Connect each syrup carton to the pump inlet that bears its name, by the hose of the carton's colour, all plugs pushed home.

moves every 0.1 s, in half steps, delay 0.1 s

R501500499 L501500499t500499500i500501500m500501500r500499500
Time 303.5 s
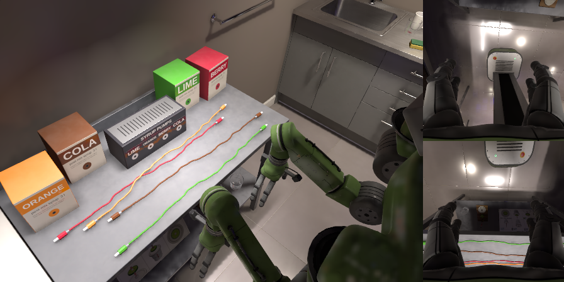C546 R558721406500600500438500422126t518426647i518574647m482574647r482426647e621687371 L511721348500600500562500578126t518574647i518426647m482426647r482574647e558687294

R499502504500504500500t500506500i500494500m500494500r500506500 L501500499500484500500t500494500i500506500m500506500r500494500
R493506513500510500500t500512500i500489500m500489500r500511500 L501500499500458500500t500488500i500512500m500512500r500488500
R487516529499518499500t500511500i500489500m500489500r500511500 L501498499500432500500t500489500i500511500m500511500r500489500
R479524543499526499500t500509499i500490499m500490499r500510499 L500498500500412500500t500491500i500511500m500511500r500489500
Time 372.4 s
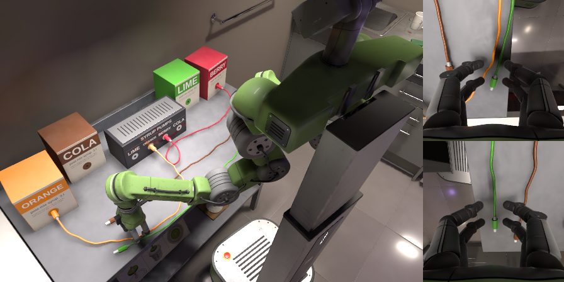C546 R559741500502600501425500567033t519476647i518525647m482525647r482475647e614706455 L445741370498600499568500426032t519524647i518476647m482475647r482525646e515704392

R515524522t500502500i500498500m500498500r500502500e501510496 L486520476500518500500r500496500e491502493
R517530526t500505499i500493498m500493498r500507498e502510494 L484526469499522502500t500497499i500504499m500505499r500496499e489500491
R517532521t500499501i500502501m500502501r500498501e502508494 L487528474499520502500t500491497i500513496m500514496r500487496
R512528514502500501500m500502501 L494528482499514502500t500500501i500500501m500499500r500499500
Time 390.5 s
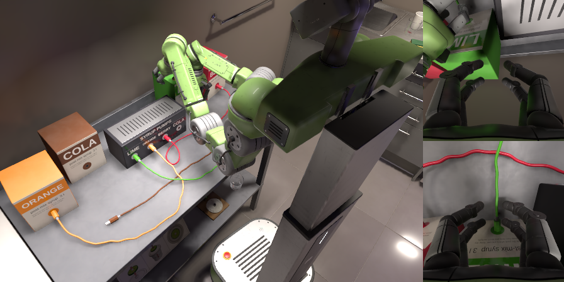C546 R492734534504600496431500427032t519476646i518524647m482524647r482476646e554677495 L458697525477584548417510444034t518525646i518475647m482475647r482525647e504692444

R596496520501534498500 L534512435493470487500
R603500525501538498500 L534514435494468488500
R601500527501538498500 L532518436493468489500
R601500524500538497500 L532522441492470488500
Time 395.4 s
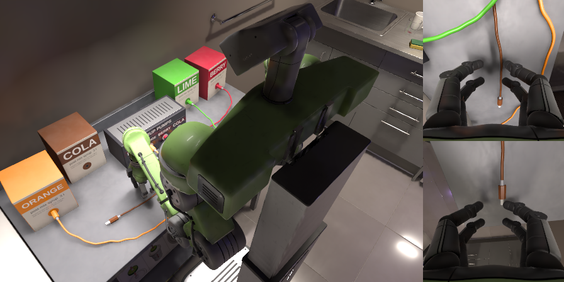C546 R566740529502600502431500572034t519475646i518525647m482525647r482475646e562698454 L441741408498600499562500422034t518525646i518475647m482475647r482525647e488706354

B499537512
B499527508
B499515504
hold
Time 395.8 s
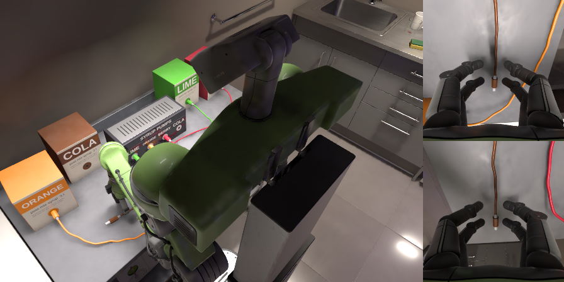C546 R553740521502600502429500571034t519475646i518525647m482525647r482475646e552698447 L432741396498600499564500423034t518525646i518475647m482475647r482525647e481706344

hold
L504498502
hold
hold
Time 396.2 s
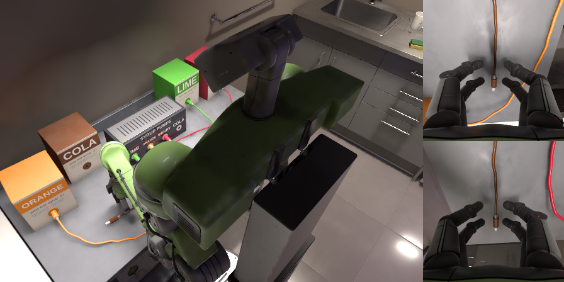C546 R555740522501600501429500571034t519475646i518525647m482525647r482475646e552698446 L433740397498600498564500423034t518525646i518475647m482475647r482525647e481706343

hold
hold
hold
hold
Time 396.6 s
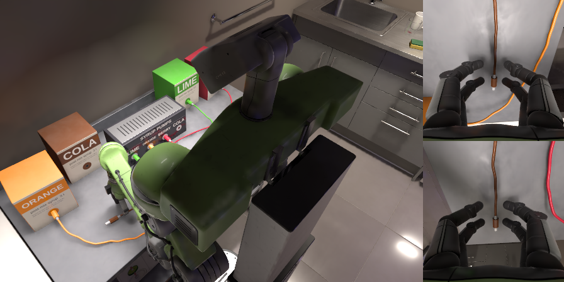C546 R554740521502600502429500571034t519475646i518525647m482525647r482475646e552698446 L432741396498600498564500423034t518525646i518475647m482475647r482525647e481706343

R507508507i500499500m500499500r500501500 L495508491t500499500i500502500m500502500r500498500
R511518515t500506498i500490497m500489497r500510497 L486518483t500493498i500510497m500510497r500489497e503506494
R516528520t500501500i500498500m500498500r500502500e503504509 L480526475500502500500t500498500i500502500m500502500r500498500e506506492
R519536523t500505499i500492498m500492498r500508498e503496506 L478534471t500495499i500508498m500508498r500491498e507510490
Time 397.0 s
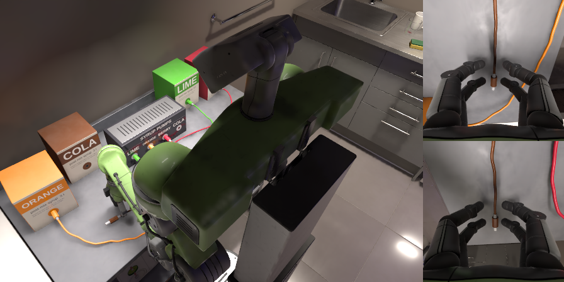C546 R556744524502600501429500571026t519478645i518520645m482519645r482480645e552699448 L430744394498600498564500423024t518521645i518480645m482480645r482519645e481707342

R514536517t500512496i500482494m500483494r500517494 L484536477t500502501i500497501m500497501r500504501e506512492
R508532509t500502501i500500501m500500501r500500501e503506506 L492532488t500500501i500500501m500500501r500499501e506508495
R504526502t500500502i500501503m500501503r500499503 L497524494t500497501i500502501m500502501r500498501
R501516499t500499503i500503504m500507504r500493504 L500516497m500503501
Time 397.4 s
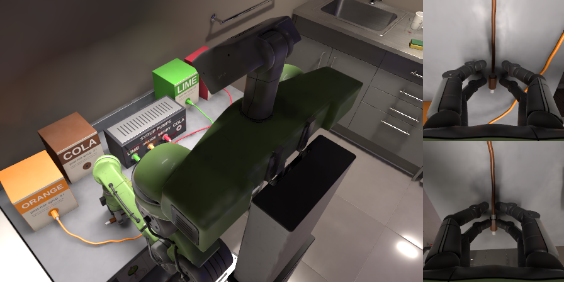C546 R558751527502600501429500571013t519484645i518513644m482513644r482486644e553699450 L427750391498600498563500423025t518521646i518480646m482480646r482519646e482709341

R500510497t500503501i500498501m500503501 L500510497t500495500i500505500m500504500r500495500
Rt500504500i500496500r500498500 Lt500495500i500504500m500505500r500495500
R500504497t500505500i500495500 Lt500495500i500504500m500505500r500495500
Rt500505500 L500504500500500500500t500495500i500504500m500499500r500500499
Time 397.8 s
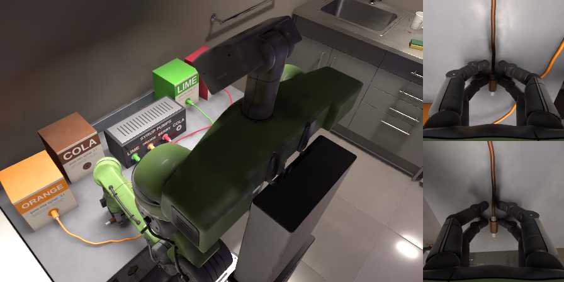C546 R558752527501600502429500571009t519486646i518511646m482518647r482482647e553699450 L427752391498600499563500423012t518514647i518486646m482484647r482514647e482710341

Rt500504500i500496500 Lt500495500i500504500m500500499r500500499
Rt500504500i500496500 Lt500495500i500504500
Rt500505500i500495500 L500502497t500495500i500504500
Ri500495500 Lt500495500i500504500
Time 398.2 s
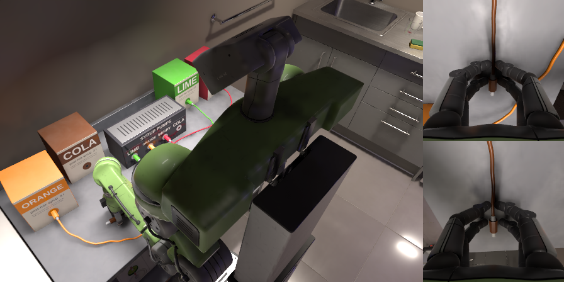C546 R558752527501600502429500571004t519489647i518509647m482518647r482481647e553699450 L427752391498600499563500423005t518510647i518489647m482483646r482515646e482710341

Rt500506500i500494500 Lt500495500i500505500
Rt500503499i500497499m500499500r500501500 Lt500494499i500506499
Rt500514493i500481491m500483494r500517494 Lt500493499i500507499
Rt500524487i500467480m500469485r500531485 Lt500491496i500511495m500509497r500491497
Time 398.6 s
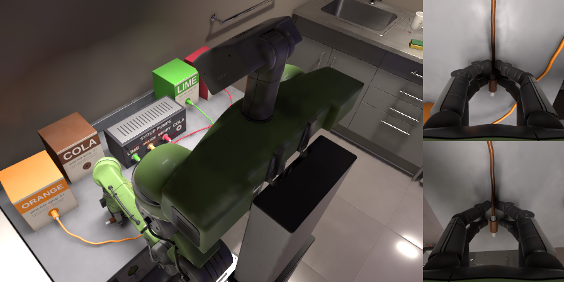C546 R558752527501600502429500571003t519490648i518509647m482515646r482484646e553699450 L427751391498600499563500423003t519508648i518489648m482483646r482515646e482710341

Rt500531481i500459471m500463477r500537478 Lt500481490i500526486m500524490r500476489
Rm500465478 Lt500471482i500538474m500536480r500464479
Ri500460472r500535479 Lt500469481i500541472m500537478r500462477
Lr500463477
R499504499
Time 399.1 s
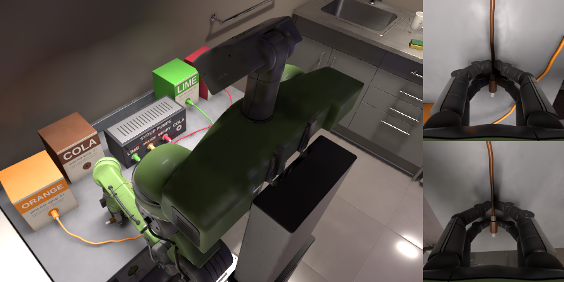C546 R558752527501600501429500571002t519490647i518508647m482513645r482486645e553699450 L427752391498600499563500423002t519508648i518490647m482486646r482513646e482710341

R499498499500500500500 L500498500
R499488499 L501490501
R496470496 L506474503
R490454490500498500500 L508458506
R478446485500492500500 L504448516500506500500
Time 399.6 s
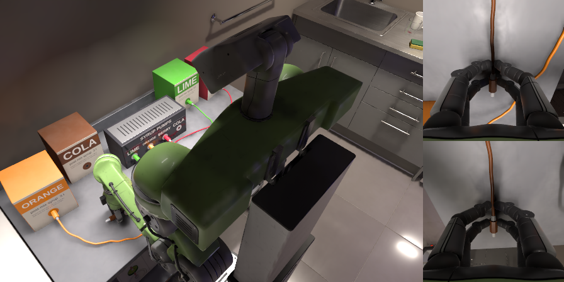C546 R557746527501600501429500570002t519490647i518508647m482513645r482486645e553697450 L428747392498600498563500423002t519508648i518490647m482486646r482513646e482707341

R464446485499486501500 L493444528500512500500
R448450491499476501500 L473446542499520501500
R438456498497468500500 L456448552499528501500
R435458501496466501500 L447448558499532501500
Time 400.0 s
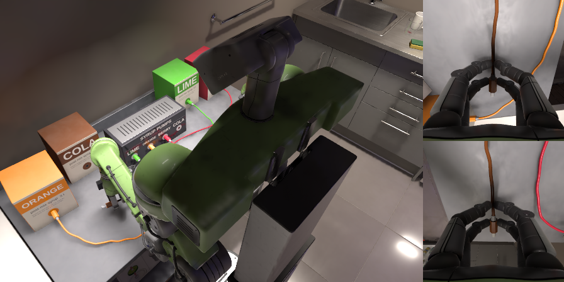C546 R549737525501600501420500560002t519490647i518508647m482513645r482486645e551693449 L424736399497600498554500416002t519508648i518490647m482486646r482513646e477701346

R435456501496466501500 L443448556498532504500
R435456501497464503500 L446450553500534503500
R435456498499464501500 L452454548500534503500
R436460496499464501500 L462464535501534501500
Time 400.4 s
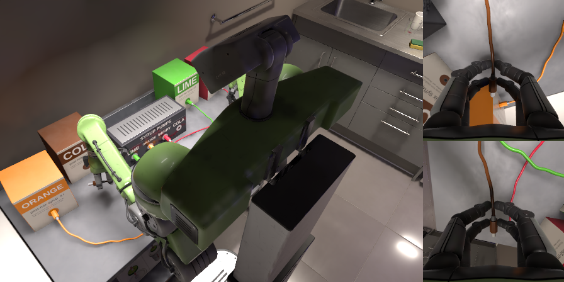C546 R533727525500600499406501534002t519490647i518508647m482513645r482486645e544684452 L411725413495600497528498404002t519508648i518490647m482486646r482513646e464688361

R438466492499464501500 L472476523501534499500
R444476484499464501500 L484488512500534497500
R448486477500464500500 L491496505500534497500
R453494473501464501500 L497498503502532496500
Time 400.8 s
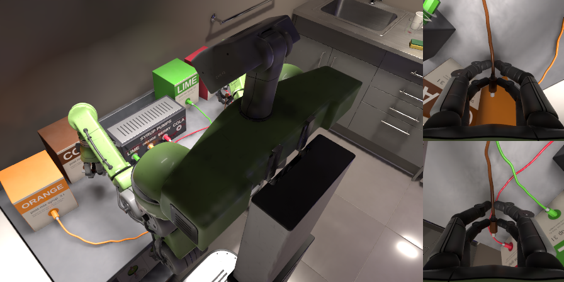C546 R521722524501600498401501510002t519490647i518508647m482513645r482486645e541680453 L407722417496600497506497400002t519508648i518490647m482486646r482513646e460684365

R453496470501464501500 L499498501502532496500
R453500464501464501500e485512484 L497498500502534496500
R453504459500464500500e488520478 L497498503500534494500
R459514445500464500500e491528467 L496498504500534494500
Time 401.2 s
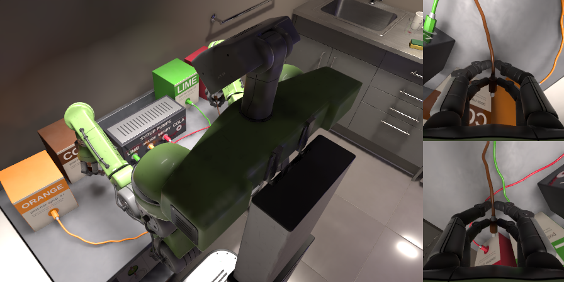C546 R510722516501600500402501480002t519490647i518508647m482513645r482486645e537682448 L407721418500600498478498402002t519508648i518490647m482486646r482513646e458682366

R464522432500464500500 L497500503500534494500
R467530418499464501500 L499508499499534496500
R468532413497464500500e504510469 L499516499500534497500e493512507
R469534411497464500500 L503534497500532497500
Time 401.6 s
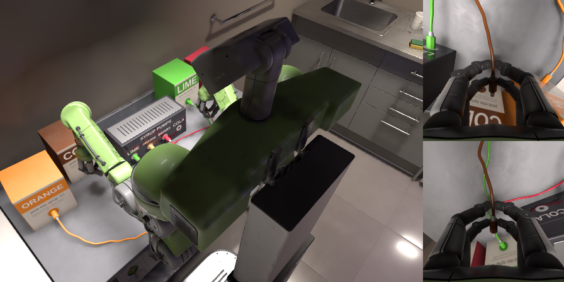C546 R502728500501600499411501454002t519490647i518508647m482513645r482486645e538687436 L406723419503600497454499411002t519508648i518490647m482486646r482513646e456681367

R469534411499464501500 L502548496500532497500
R469536414497466500500 L502556496501532499500
R469536425497468500500 L500554500501530499500
R468532448497476500500 L491548508500522500500
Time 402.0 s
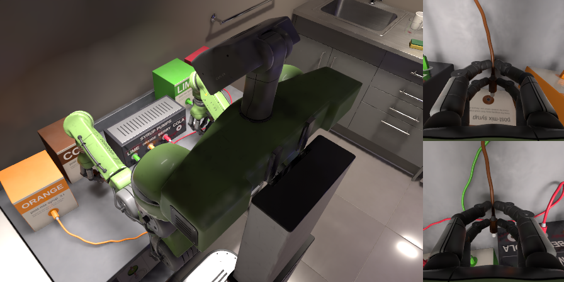C546 R496735484502600499424501435002t519490647i518508647m482513645r482486645e540692427 L406733418504600496436500423002t519508648i518490647m482486646r482513646e457686367

R468528475499484501500 L484536515501514501500e485508514
R472522496499492501500 L482524519
R478514509 L482514516500502500500
R488504511 L488504511
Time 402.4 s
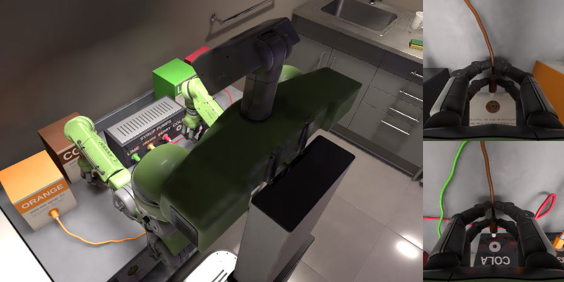C546 R489741480502600498432500427002t519490647i518508647m482513645r482486645e539696425 L402741422504600496429500429002t519508648i518490647m482486646r482513646e454689369

R494500505 L496498504
L500496500
hold
L501498499501500501500
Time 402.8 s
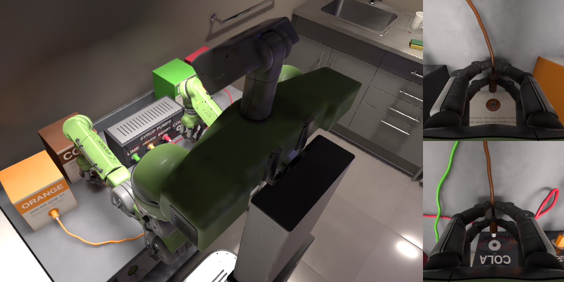C546 R487741481501600498431500427002t519490647i518508647m482513645r482486645e538696426 L401741423504600495429500429002t519508648i518490647m482486646r482513646e453689371

hold
hold
hold
hold
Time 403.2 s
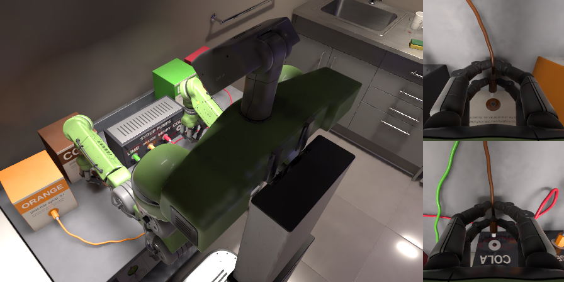C546 R487741481501600498431500427002t519490647i518508647m482513645r482486645e538696426 L401741423503600496429500429002t519508648i518490647m482486646r482513646e453689371

R497498503 L496498501
R491498508 L491498505
R484498512 L485500511500498497500
R481498515501498499500 L484500515
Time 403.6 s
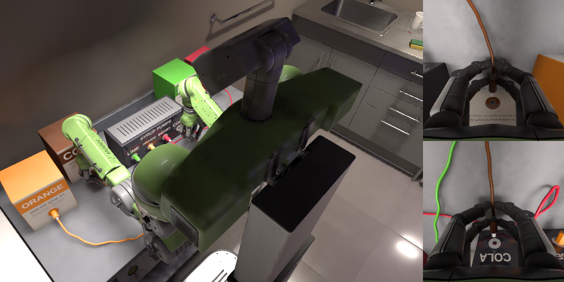C546 R486741482501600498431500427002t519490647i518508647m482513645r482486645e537696428 L400741424504600496429500429002t519508648i518490647m482486646r482513646e452688372

R483498514 L485498514
R485498511500500500500 L488498511
R491498508 L491498508
R491498508 L493498507
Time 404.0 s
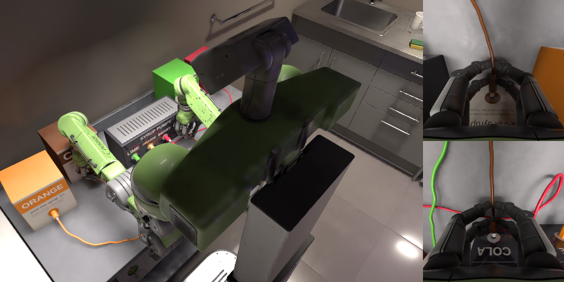C546 R482741486502600498432500427002t519490647i518508647m482513645r482486645e532695432 L396741428505600496430500429002t519508648i518490647m482486646r482513646e448687376

R493498507 L493498507
R496498504 L494498505
R497498503
hold
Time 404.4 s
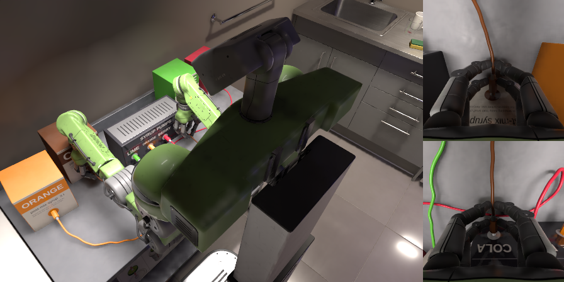C546 R481741487502600498432500427002t519490647i518508647m482513645r482486645e531695433 L395741429505600496430500429002t519508648i518490647m482486646r482513646e446686377

hold
R493498507
R485498514
R481498518
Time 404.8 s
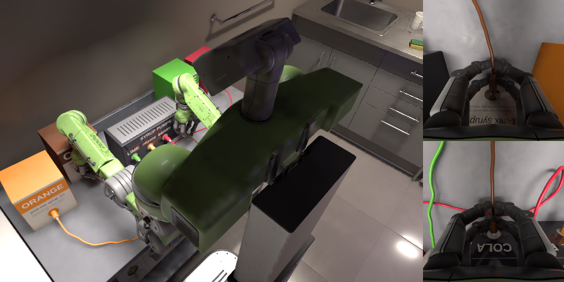C546 R480741488502600498432500427002t519490647i518508647m482513645r482486645e530695434 L395741429505600496430500429002t519508648i518490647m482486646r482513646e446686377

R482496516
R481494518 L499500501
R484496515
hold
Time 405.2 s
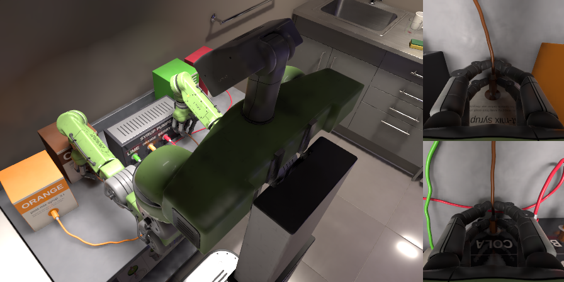C546 R478741489503600497431500427002t519490647i518508647m482513645r482486645e528695436 L395741429505600496430500429002t519508648i518490647m482486646r482513646e446686377

R485496516
hold
hold
Rm500466479
